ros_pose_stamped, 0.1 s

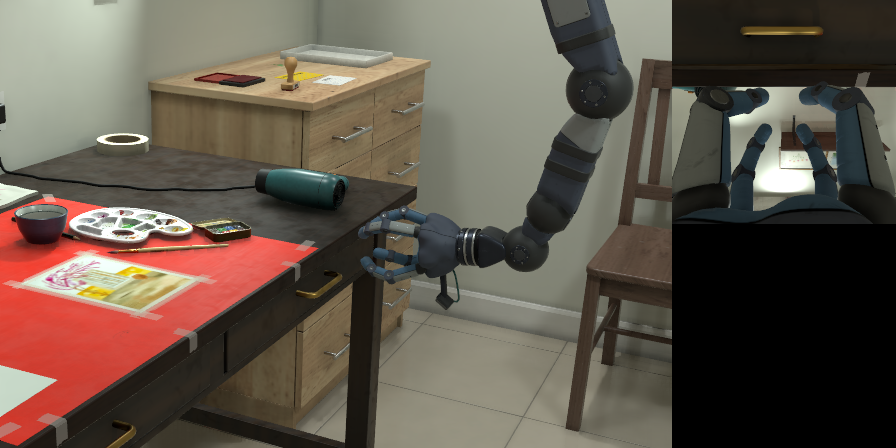R 183 0 764, 99 0 -14, 10 71 70, 50, tips 0 -33 146, 33 0 146, 0 33 147, -33 0 147. Base. Camera -389 1425 1290, 39 -87 -31, -91 -42 4
pose: {position: {x: 0.1831, y: 0.0002, z: 0.7642}, orientation: {x: 0.288, y: 0.699, z: 0.251, w: 0.605}}
gripper: {position: 0.0498}
thumb: {thumb_x: 0.0000, thumb_y: -0.0332, thumb_z: 0.1464}
index: {index_x: 0.0333, index_y: 0.0000, index_z: 0.1463}
middle: {middle_x: 0.0001, middle_y: 0.0326, middle_z: 0.1466}
ring: {ring_x: -0.0327, ring_y: 0.0000, ring_z: 0.1468}
base: {forward: 0.0000, left: 0.0000, turn_left: 0.000}

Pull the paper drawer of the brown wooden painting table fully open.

pose: {position: {x: 0.1818, y: 0.0008, z: 0.7641}, orientation: {x: 0.288, y: 0.699, z: 0.251, w: 0.604}}
gripper: {position: 0.0499}
thumb: {thumb_x: 0.0000, thumb_y: -0.0329, thumb_z: 0.1463}
index: {index_x: 0.0335, index_y: 0.0000, index_z: 0.1462}
middle: {middle_x: 0.0001, middle_y: 0.0330, middle_z: 0.1467}
ring: {ring_x: -0.0331, ring_y: 0.0000, ring_z: 0.1469}
base: {forward: 0.0107, left: -0.0119, turn_left: 0.000}
